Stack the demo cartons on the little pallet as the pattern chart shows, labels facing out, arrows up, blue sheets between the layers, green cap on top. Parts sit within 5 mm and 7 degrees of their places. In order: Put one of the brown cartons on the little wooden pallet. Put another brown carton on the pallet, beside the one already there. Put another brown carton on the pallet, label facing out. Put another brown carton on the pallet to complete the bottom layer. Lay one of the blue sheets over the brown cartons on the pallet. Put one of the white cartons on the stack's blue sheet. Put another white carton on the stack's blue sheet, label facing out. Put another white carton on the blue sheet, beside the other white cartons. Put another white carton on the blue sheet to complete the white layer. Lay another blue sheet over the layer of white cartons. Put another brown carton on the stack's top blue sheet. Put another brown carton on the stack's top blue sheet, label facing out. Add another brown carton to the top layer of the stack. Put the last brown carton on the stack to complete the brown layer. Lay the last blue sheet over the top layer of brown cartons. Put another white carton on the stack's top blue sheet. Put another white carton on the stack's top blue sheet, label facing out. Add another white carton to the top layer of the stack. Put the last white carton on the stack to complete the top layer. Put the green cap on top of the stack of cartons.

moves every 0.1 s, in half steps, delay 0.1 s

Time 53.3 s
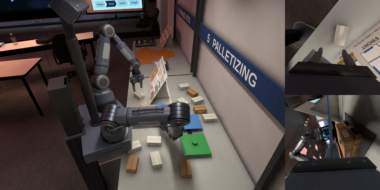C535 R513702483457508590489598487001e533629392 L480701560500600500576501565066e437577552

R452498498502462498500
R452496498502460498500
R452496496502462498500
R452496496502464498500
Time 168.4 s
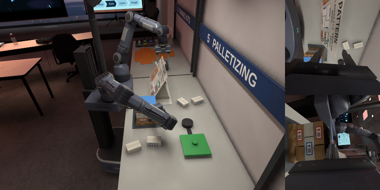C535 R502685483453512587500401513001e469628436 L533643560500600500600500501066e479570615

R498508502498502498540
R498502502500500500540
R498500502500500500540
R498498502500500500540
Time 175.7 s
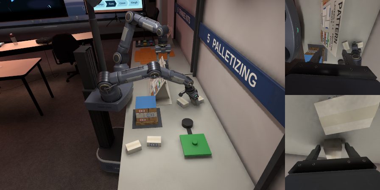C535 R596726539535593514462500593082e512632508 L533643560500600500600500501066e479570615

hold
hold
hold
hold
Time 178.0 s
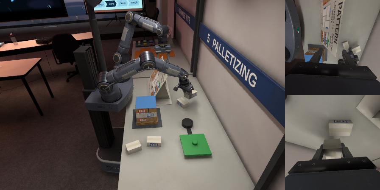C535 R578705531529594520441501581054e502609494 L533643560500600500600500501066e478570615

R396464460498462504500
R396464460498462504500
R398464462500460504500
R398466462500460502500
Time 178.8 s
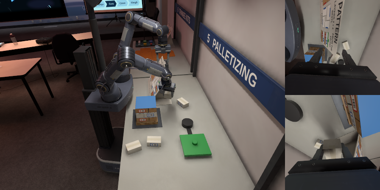C535 R536690515512595530407500537054e475590467 L533643560500600500600500501066e479570615

R396464460504462500500
R402466464506464500500
R410468468506466498500
R432476476506474498500
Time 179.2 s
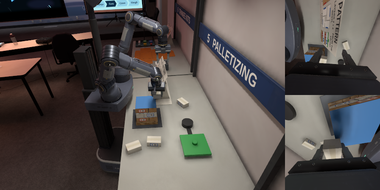C535 R515682506503593535401500511054e456584460 L533643560500600500600500501066e479570615

R454484484504482500500
R478492494
hold
hold
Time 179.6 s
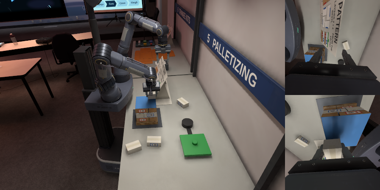C535 R507680503500593538400500500054e446581459 L533643560500600500600500501066e479570615

hold
R498498500
hold
R498504500
R496516502
R496526502
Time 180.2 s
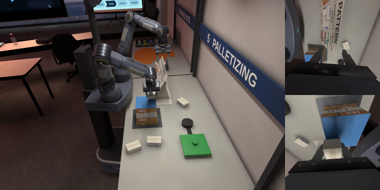C535 R507680503500593538400500500054e447581459 L533643560500600500600500501066e479570615

R498528500
R498524500e516516484
R498518500
R498510500
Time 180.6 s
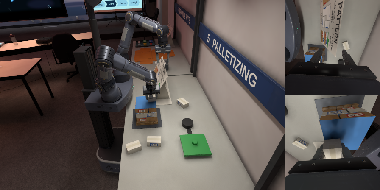C535 R507686503500593538400500500054e450584457 L533643560500600500600500501066e479570615

R498506500
R498504502500498498515
R498502502500498500512
R498500502500500500500
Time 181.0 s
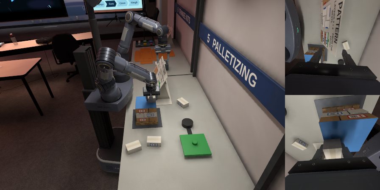C535 R507688503500593538400500499054e451585456 L533643560500600500600500501066e479570615

hold
hold
hold
hold
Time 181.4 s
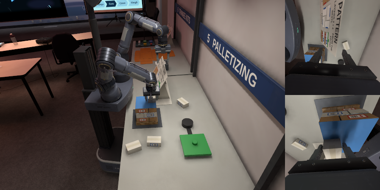C535 R507688503500593538400500499066e451585456 L533643560500600500600500501066e479570615

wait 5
R498482502
R500460504
R508438506498498498500
R520430510496496498516
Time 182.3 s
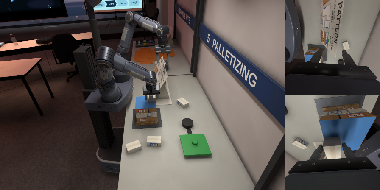C535 R507685503500593538400500499066e449583457 L533643560500600500600500501066e479570615

R550446522492490496500
R580472534486484496500
R594506540484480496500
R594530540484480494500
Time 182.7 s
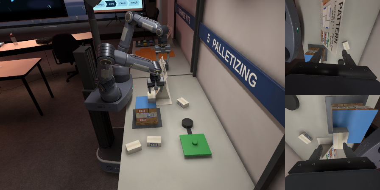C535 R517674507500595532400502492075e454582460 L533643560500600500600500501066e479570615

R590546538486482494500
R586556536486482494500
R582562532486484494500
R582566534486484494500
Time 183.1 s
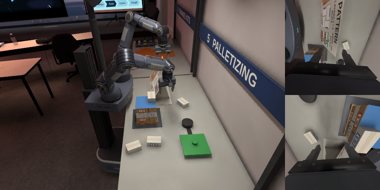C535 R537683515499598522403504478082e477593465 L533643560500600500600500501066e479570615

R578566532486484494500
R580568532486482496500
R580570532486482496500
R578570532486482496500
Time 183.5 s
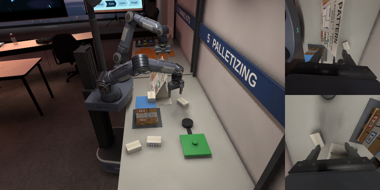C535 R554697522499599512406503466082e495606476 L533643560500600500600500501066e479570615

R574566530486484496500
R568560524488486498500
R552546520492488498500
R532530512494492498500
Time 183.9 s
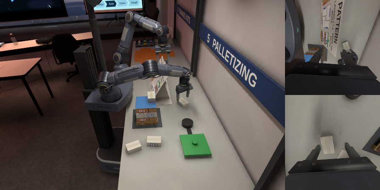C535 R570710529499600502411500455082e507622491 L533643560500600500600500501066e478570615

R514512504
hold
hold
hold
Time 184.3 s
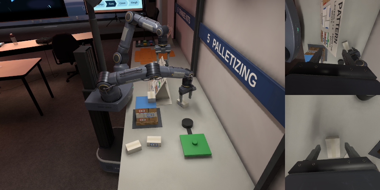C535 R575715531500600499413500452082e510627497 L533643560500600500600500501066e478570615

hold
hold
R498498498
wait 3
R498518500
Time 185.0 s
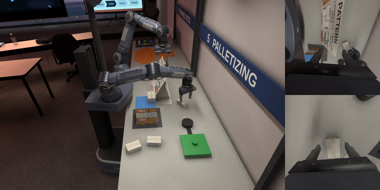C535 R575715530500600500412500452082e510627496 L533643560500600500600500501066e479570615

R498536498
R496548498
R496548498502500500500
R496540500
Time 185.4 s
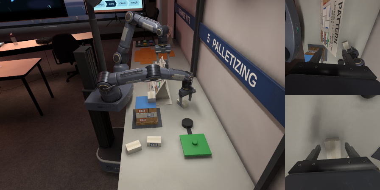C535 R575721530500600500412500452082e511631497 L533643560500600500600500501066e479570615

R498526500500500500462
R498510502
R498502500
hold
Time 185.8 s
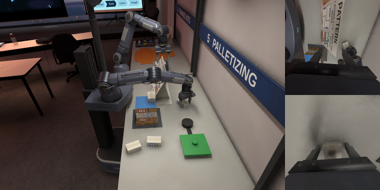C535 R574727530499600500412500452082e512635497 L533643560500600500600500501066e479570615

hold
hold
hold
hold
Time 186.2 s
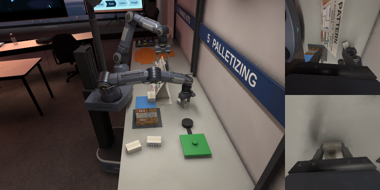C535 R574727530500600500412500452054e512635497 L533643560500600500600500501066e479570615

hold
R498480500e498496494
R496456500
R490426492500502498500
R478406484500504500500
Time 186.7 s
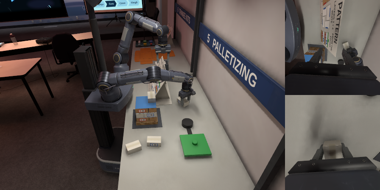C535 R574722530500600500412500452054e511633496 L533643560500600500600500501066e479570615

R460400466500506500500
R446410454502510502500
R438418444502512502500
R432422442500512502500
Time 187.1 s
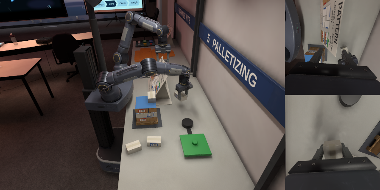C535 R566702522500600500410501457054e504616487 L533643560500600500600500501066e479570615

R430426442500512500500
R430426442500512500500e430438446
R426430442500512502500e426442452
R422436444500514502500e422442460
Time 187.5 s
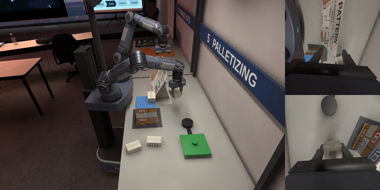C535 R552687510501600500406501465054e490599475 L533643560500600500600500501066e479570615

R414440448500516502500
R406450450500516502500
R396460454500516502500
R394472462500516500500
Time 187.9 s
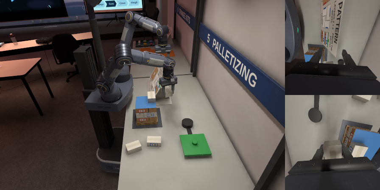C535 R533675499501600500403501475054e471586468 L533643560500600500600500501066e479570615

R390482468500516500500
R386492470500516502500
R386502476500516502500
R384508482500516502500
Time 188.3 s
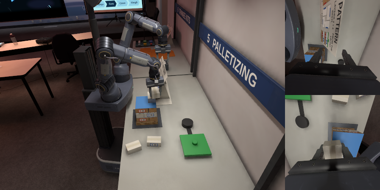C535 R511673492501600500401501487054e449576468 L533643560500600500600500501066e479570615

R388512484500516500500
R400512486502514500500
R424510492502510502500
R450506496500506502500
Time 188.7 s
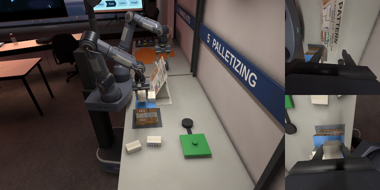C535 R488675488501600500400501497054e429569476 L533643560500600500600500501066e479570615

R476502498
R490500500500502500500
R498498500
hold
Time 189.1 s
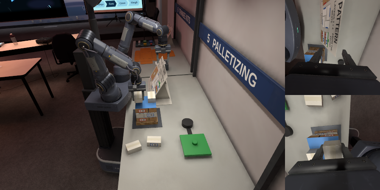C535 R484676488500600500400500500054e424568479 L533643560500600500600500501066e479570615

R498500500
R498514502
R498530502
R498540500
R498544500
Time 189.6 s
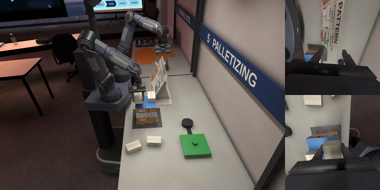C535 R484679488500600500400500500054e426568478 L533643560500600500600500501066e479570615

R498536502
R498524502
R498512502
R498508502500500500514
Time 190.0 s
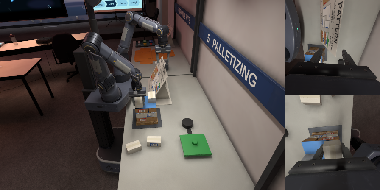C535 R484687488500600500400500500054e433571473 L533643560500600500600500501066e479570615

R498504500500500500512
hold
hold
hold
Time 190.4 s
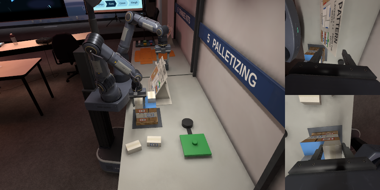C535 R484688488500600500400500500067e434571472 L533643560500600500600500501066e479570615

hold
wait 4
R498500504
hold
hold
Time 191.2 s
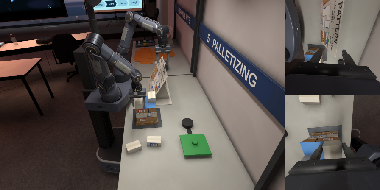C535 R484688488500600500400500500066e435571472 L533643560500600500600500501066e479570615

hold
R498480502
R498460500
R498444496500504500500
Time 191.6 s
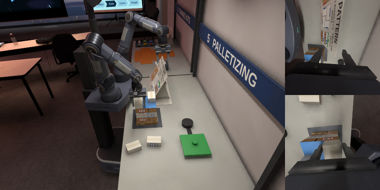C535 R484687488500600500400500499066e433571473 L533643560500600500600500501066e479570615

R498446488500508500500
R498470470500518500500
R494504452500530500516
R494528440500536500500
